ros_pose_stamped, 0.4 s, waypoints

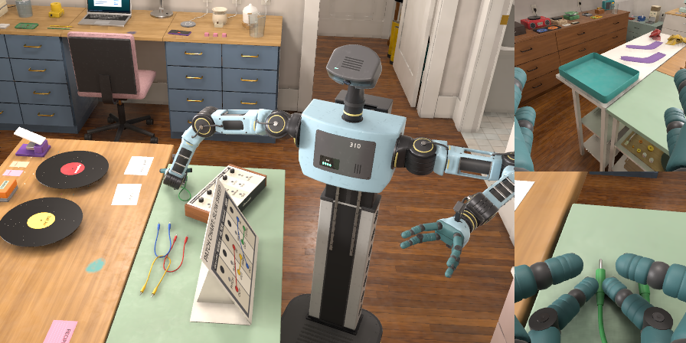R -63 -740 29, -78 -42 -47, -47 88 0, 20, tips 19 -19 108, 19 18 107, -19 9 132, -19 -9 133. L 545 328 455, 88 -45 -15, -45 -89 0, 112, tips 19 66 131, 19 -66 131, -19 -66 131, -19 66 131. Base. Camera 1701 345 1374, -78 -32 -54, -39 92 2
right_pose: {position: {x: -0.0630, y: -0.7400, z: 0.0291}, orientation: {x: 0.207, y: -0.831, z: 0.127, w: 0.500}}
right_gripper: {position: 0.0202}
right_thumb: {thumb_x: 0.0186, thumb_y: -0.0186, thumb_z: 0.1077}
right_index: {index_x: 0.0186, index_y: 0.0178, index_z: 0.1069}
right_middle: {middle_x: -0.0186, middle_y: 0.0093, middle_z: 0.1323}
right_ring: {ring_x: -0.0186, ring_y: -0.0094, ring_z: 0.1326}
left_pose: {position: {x: 0.5447, y: 0.3285, z: 0.4553}, orientation: {x: 0.738, y: -0.176, z: 0.633, w: 0.154}}
left_gripper: {position: 0.1117}
left_thumb: {thumb_x: 0.0186, thumb_y: 0.0661, thumb_z: 0.1311}
left_index: {index_x: 0.0186, index_y: -0.0661, index_z: 0.1310}
left_middle: {middle_x: -0.0186, middle_y: -0.0661, middle_z: 0.1310}
left_ring: {ring_x: -0.0186, ring_y: 0.0661, ring_z: 0.1310}
base: {forward: 0.0000, left: 0.0000, turn_left: 0.000}

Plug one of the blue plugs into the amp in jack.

right_pose: {position: {x: -0.0630, y: -0.7398, z: 0.0434}, orientation: {x: 0.207, y: -0.831, z: 0.127, w: 0.500}}
right_gripper: {position: 0.0201}
right_thumb: {thumb_x: 0.0186, thumb_y: -0.0189, thumb_z: 0.1084}
right_index: {index_x: 0.0186, index_y: 0.0181, index_z: 0.1074}
right_middle: {middle_x: -0.0186, middle_y: -0.0021, middle_z: 0.1278}
right_ring: {ring_x: -0.0186, ring_y: 0.0014, ring_z: 0.1280}
left_pose: {position: {x: 0.5446, y: 0.3279, z: 0.4555}, orientation: {x: 0.738, y: -0.176, z: 0.633, w: 0.154}}
base: {forward: 0.0002, left: 0.0001, turn_left: 0.000}
